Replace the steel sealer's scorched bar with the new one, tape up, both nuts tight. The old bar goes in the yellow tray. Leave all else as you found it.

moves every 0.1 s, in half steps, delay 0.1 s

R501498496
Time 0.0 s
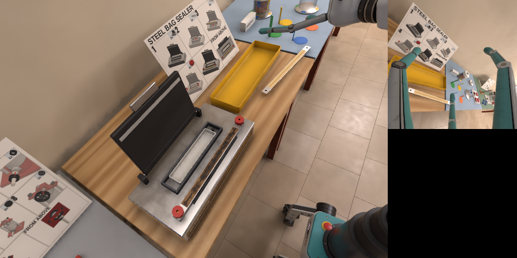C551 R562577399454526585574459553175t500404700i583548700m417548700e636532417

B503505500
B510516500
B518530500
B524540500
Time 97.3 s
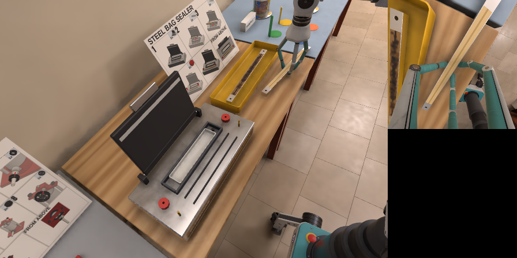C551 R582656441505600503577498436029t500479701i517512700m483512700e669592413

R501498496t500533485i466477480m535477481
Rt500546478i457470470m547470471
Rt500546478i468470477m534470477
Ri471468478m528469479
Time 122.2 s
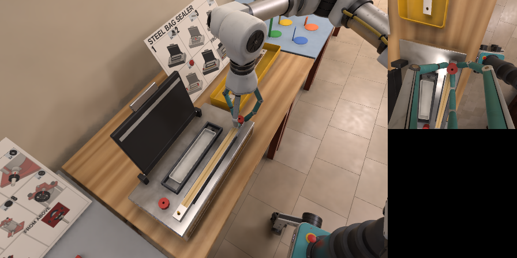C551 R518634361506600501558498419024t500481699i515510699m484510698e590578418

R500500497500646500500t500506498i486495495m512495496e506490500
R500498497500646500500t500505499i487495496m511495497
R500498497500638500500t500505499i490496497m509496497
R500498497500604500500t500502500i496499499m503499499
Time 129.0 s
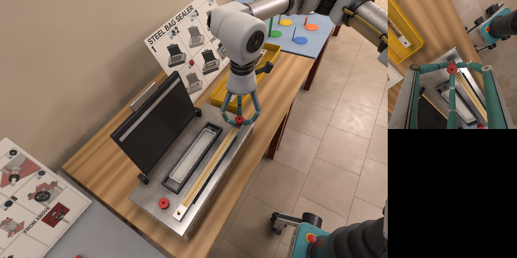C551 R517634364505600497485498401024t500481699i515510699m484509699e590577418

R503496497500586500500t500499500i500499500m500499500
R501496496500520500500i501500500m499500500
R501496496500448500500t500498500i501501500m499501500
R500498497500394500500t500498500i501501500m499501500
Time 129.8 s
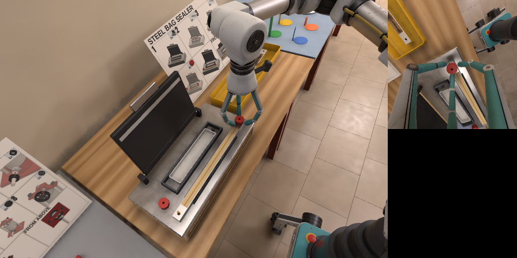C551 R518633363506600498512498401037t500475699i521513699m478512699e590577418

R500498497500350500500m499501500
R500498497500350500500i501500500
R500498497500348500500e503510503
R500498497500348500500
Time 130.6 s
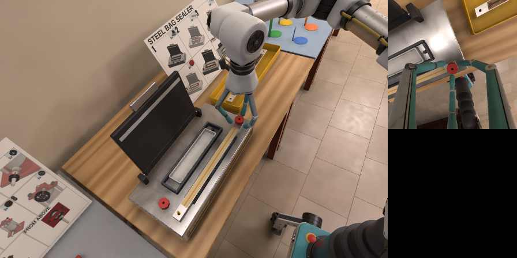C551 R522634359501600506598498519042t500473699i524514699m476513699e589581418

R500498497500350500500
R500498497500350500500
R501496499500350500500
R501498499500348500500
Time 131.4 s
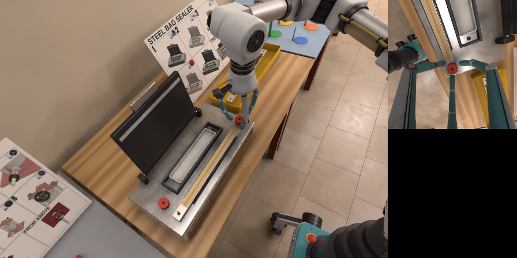C551 R526634364494600501474498597042t500473699i524514699m476513699e589584418

R501498499500348500500
R500496497500350500500e501508501
R500498497500350500500
R500498497500350500500t500504500i495497500m505497500
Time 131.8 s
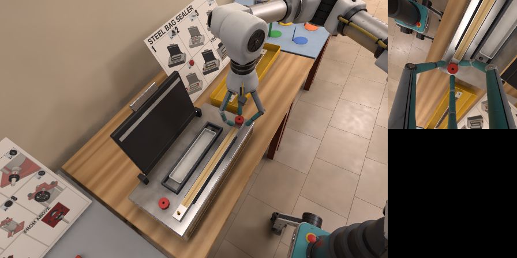C551 R524634367496600496412498547042t500473699i524514699m476513699e589586418

R500498497500348500500t500510500i491495500m509495500
R501498496500372500500t500502500i496498499m504498499e504504501
R501498496500416500500t500507498i490494497m510495497
Rt500511496i485491494m516491494
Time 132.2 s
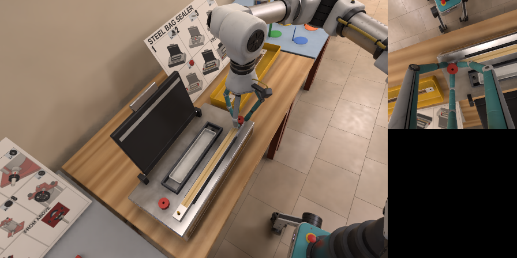C551 R521634367499600494404498473029t500479699i517511699m482510699e588587418

Rt500513496i484490494m517491494
hold
Ri485489494m517492494
R500496497500506500500
R500496497500544500500
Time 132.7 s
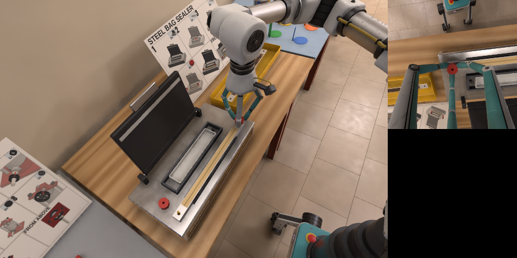C551 R520634367500600494407498463024t500482698i515511698m483509698e588586418

R501496496500590500500
R501496496500626500500
R501496496500644500500
R501496496500648500500e508492503
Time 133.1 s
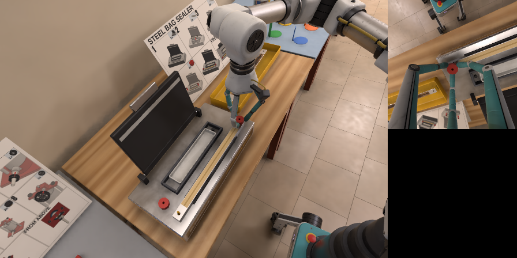C551 R522634368498600494400498498024t500482698i516510698m484509698e588586418

R501496496501650499500
R501496496501650499500
R501496496500652500500
R501496496500652500500
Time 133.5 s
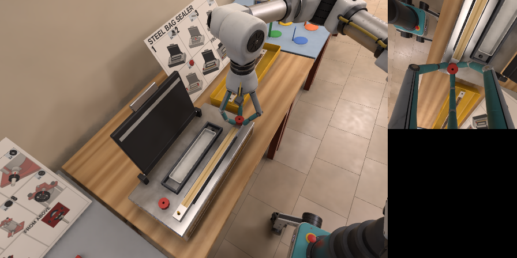C551 R525634366495600498429498570024t500482698i516510698m485510698e589585418

R501496496500652500500e507490502
R501496496500652500500i483491494m514490494
R501496496500652500500
R501496496500652500500
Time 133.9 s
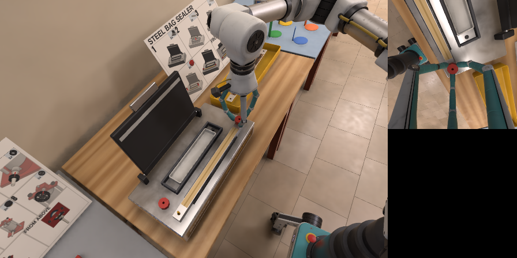C551 R526634363495600502503498600024t500482698i516509699m485510698e589584418

R503496497500650500500
R501496496500650500500e507488502
R501496496501650499500
R501496496501652499500
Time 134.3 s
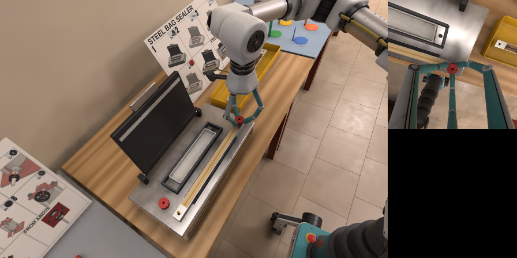C551 R524634360498600505575498566024t500482698i516509699m485509698e589583418

R501496496500652500500i482492494m514491495
R501496499500652500500
R503496497500652500500e511490503
R503496497500652500500
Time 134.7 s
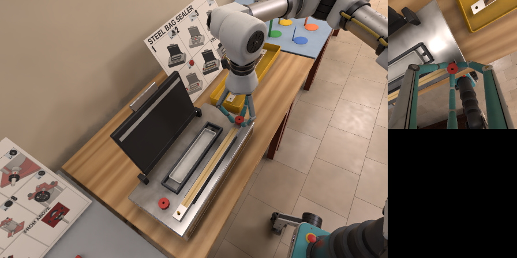C551 R521634359503600505600498491024t500481698i516509699m485508698e589581418

R501496496500652500500
R501496496500650500500
R501496496500650500500e506488500
R500496497500650500500
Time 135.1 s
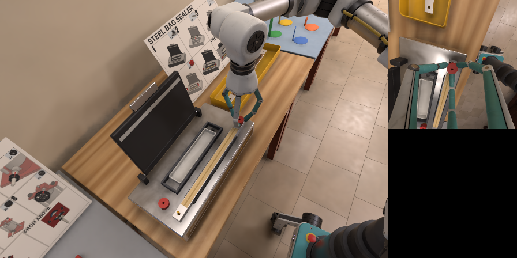C551 R518634361505600501561498421024t500481698i515509698m484508699e590579418

R503496497500652500500
R503496497500652500500
R503496497500644500500t500508498i488494496m512494496
R500496497500608500500t500503500i496498499m504498499e506490500
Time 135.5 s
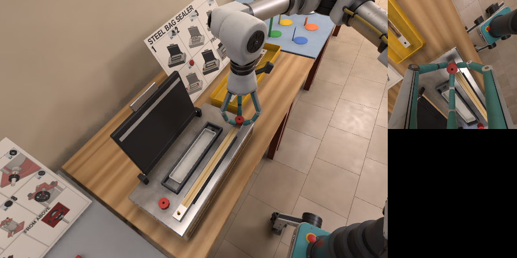C551 R517634364504600497484498401024t500481698i515510698m483508699e590577418

R500498497500556500500t500499500i501500500m500500499
R500498497500482500500t500498500i501500500m499500500
R500498497500420500500t500498500i501501500m499500500
R500498497500376500500t500498500i502501500m498501500
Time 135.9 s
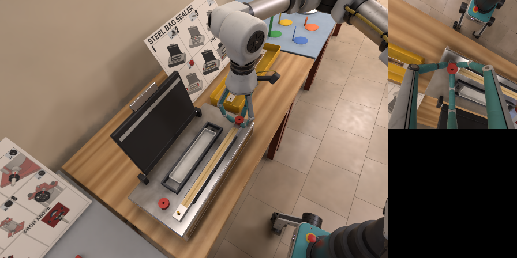C551 R518634366503600495446498416028t500479698i517511699m482509699e591576418

R500498497500358500500t500497500i504501500m497502500
R501498496501352499500t500498500e500514503
R500498497500350500500t500498500i504502500m497503500
R501498496500348500500t500497501
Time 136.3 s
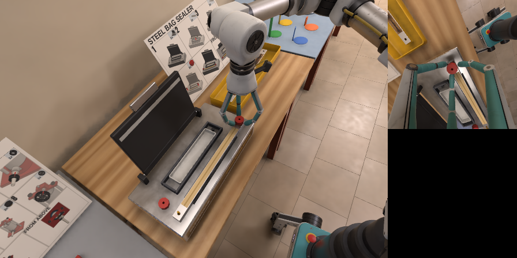C551 R517634363505600498512497401034t500476698i520512699m479510699e590578418

R503498497500348500500i503501500m498502500e501510501
R501496499501348501500t500498501
R500496497501348501500
R500496497501348501500t500499500m500501500
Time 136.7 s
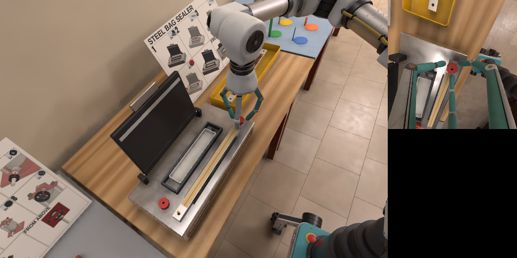C551 R519634360505600503581497441041t500474699i523513699m477513699e590579418

R501498496500350500500
R500498497500350500500e501512501
R500498497500350500500
R501498499500348500500
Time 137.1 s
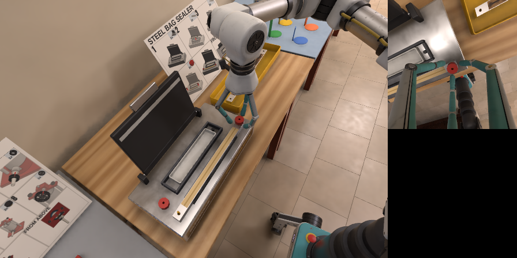C551 R522634359501600505598498519042t500473699i524513699m477514699e589582418

R503498497500348500500e506508503
R501498499500348500500
R500498497500348500500
R500498497500348500500
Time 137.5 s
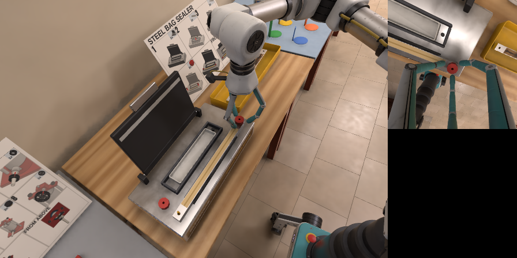C551 R525634361497600504553498585042t500473699i524513699m477514699e589583418

R500498497500348500500
R501498496500350500500e507508504
R501498496500350500500
R501498496500350500500
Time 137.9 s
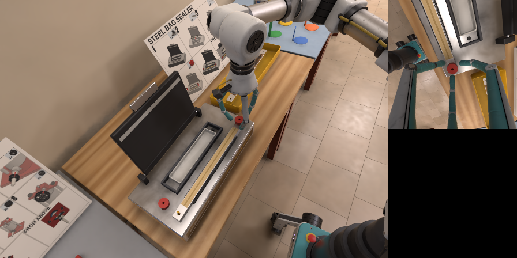C551 R526634364495600501474498597042t500473699i524513699m477514699e589584418

R500498497500348500500
R500498497500348500500
R500498497500348500500t500502500i498499500m501499500
R500498497500348500500t500508500i493496500m506496500e506506503
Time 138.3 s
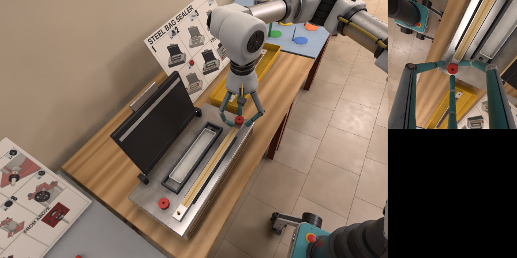C551 R524634367496600496412498547042t500473699i524513699m477514699e588586418

R500498497500356500500t500501500i499500500m501499500
R500496497500394500500t500505499i494496499m507496499
Rt500502500i499499500m501500500
Rt500504501i497498501m503498501
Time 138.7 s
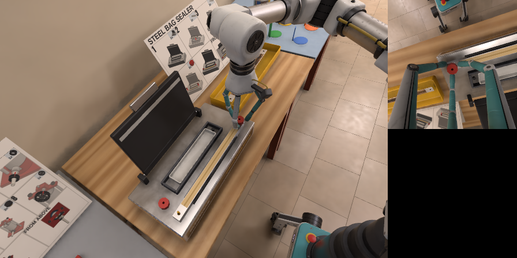C551 R521634367499600494404498473034t500477699i520511699m480511699e588586418

R500498497500492500500t500503501i497499501m498501501
Rt500501500i496498500
Rt500505498i494497498m506497498
Rt500510497i489493496m513493496
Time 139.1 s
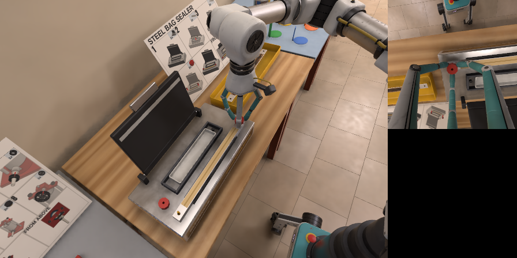C551 R520634367500600494407498462028t500480700i517510700m481511700e588587418

R501498499500526500500t500513496i486492495m515491495
R500496497500568500500t500509497i490493496m510494497
R500496497500610500500
R501496496500636500500i489493496
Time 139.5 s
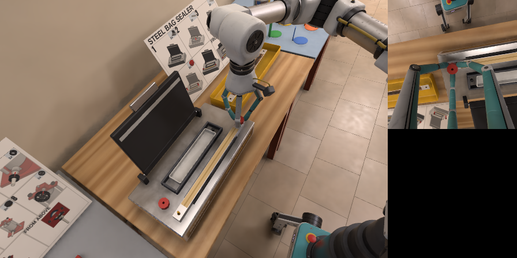C551 R520634367500600494404498473025t500481699i516509699m484510699e588587418

R501496496500646500500e508490503
R501496496500650500500
R501496496500650500500
R501498496500652500500m508492497
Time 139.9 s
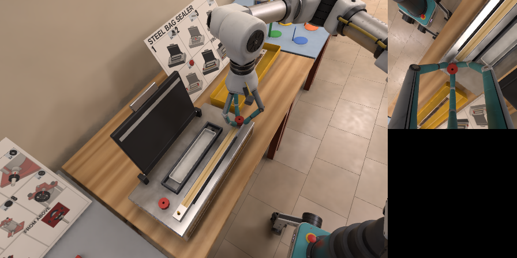C551 R524634367496600496411498546025t500481699i516509699m484510699e589586418

R501496496501652499500
R501496496501652499500e508488503
R501496496501652499500
R501496496500650500500t500510497i487492495m510491496
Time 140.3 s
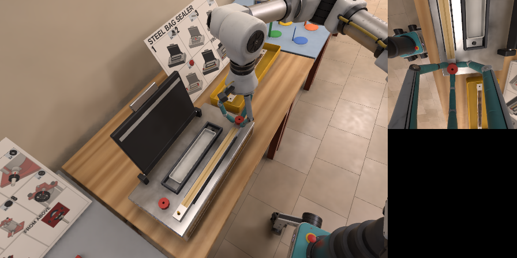C551 R526634364495600500473498596025t500481699i516509699m484510699e588584418

R501496496500650500500t500508498i489493496m508492497
R501496496500650500500t500510497i487491495m510491496
R501496496500652500500t500511497i485490494m512490495
R501496496501652501500t500513496i483490493m513489494e507490502
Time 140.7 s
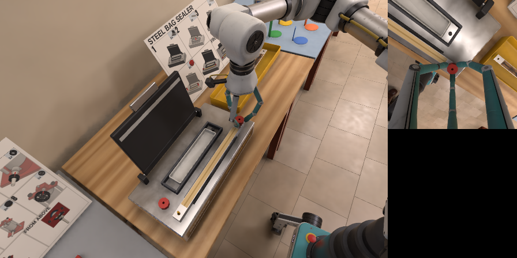C551 R525634361497600504551498586025t500481699i517509699m484510699e589583418

R501496496501652501500
R501496496500652500500
R501496496500652500500t500508498i489493496m507492497
R501496496500652500500t500509497i488492495m508492497e507490502
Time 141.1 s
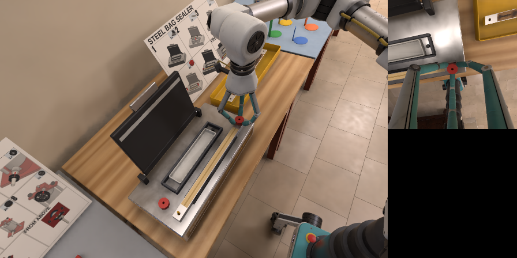C551 R522634359501600506598498521024t500481699i516509699m485509699e589581418

R501496496500652500500t500511497i486492495m509491496
R501496496500650500500t500509497i489494496m507493497
R500496497500650500500
R500496497500650500500e506490500
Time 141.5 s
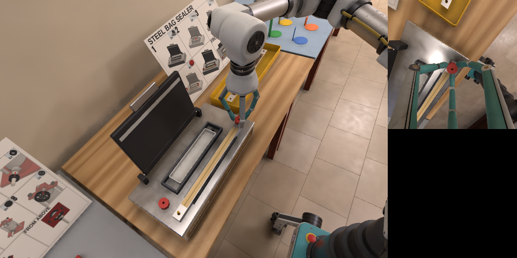C551 R519634360504600503582498443025t500481699i517508699m484509699e590580418

R500496497500652500500
R500496497500652500500
R500496497500652500500e510484502
R500496497500652500500
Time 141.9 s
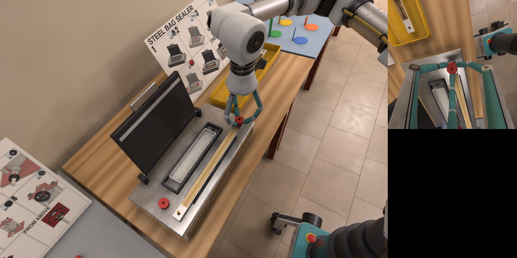C551 R517634362505600499515498401025t500481699i516509699m484509699e590578418

R500496497500628500500t500505499i495496498m504496499
R501498499500586500500t500500501i500499500m500500501
R501498499500518500500t500499500i501500500m499500500
R503498497500448500500t500499500i501501500m499501500
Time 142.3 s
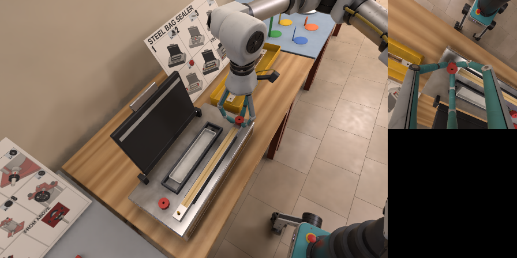C551 R518634365503600495446498416026t500480699i517509699m483509699e590576418

R501498496500394500500t500498499i501501500m498501499
R500498497500366500500t500497500i502501500m498501500
R500498497500354500500t500495500i505503500m495503500e503510503
R500498497500350500500t500496500i505504500
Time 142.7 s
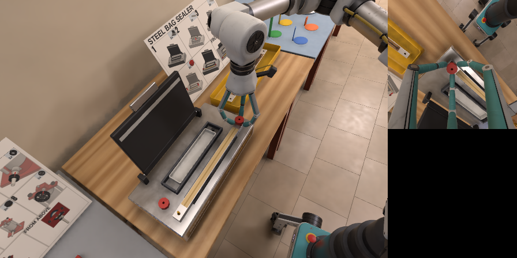C551 R517634364505600497482497402031t500477699i519510700m481511699e590577418

R500498497500348500500t500497500
R501498496501348501500
R500498497501348501500
R503498497501350501500
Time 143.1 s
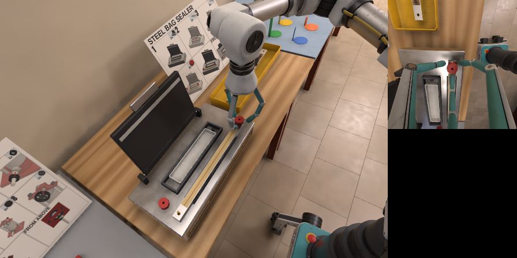C551 R518634361506600501559497420041t500473699i524514700m477513699e590579418

R503498497500350500500e501512501
R503500497500350500500
R500498497500348500500
R500496497501348501500
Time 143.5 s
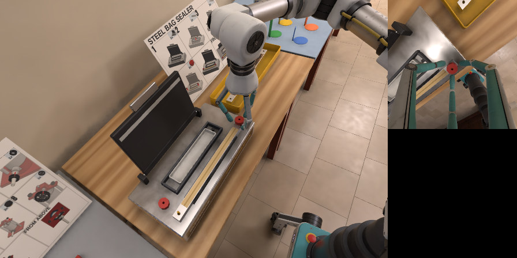C551 R521634359503600505599498488041t500473699i524514700m477513699e589581418

R500496497501348501500e506508503
R500498497500348500500
R501498496500348500500
R501498496500348500500
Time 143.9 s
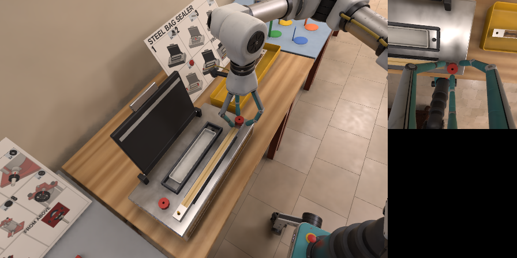C551 R524634360498600505576498565041t500473699i524514700m477513699e589582418

R500498497500350500500
R501498499500350500500e506506503
R500498497500350500500
R501498499500348500500
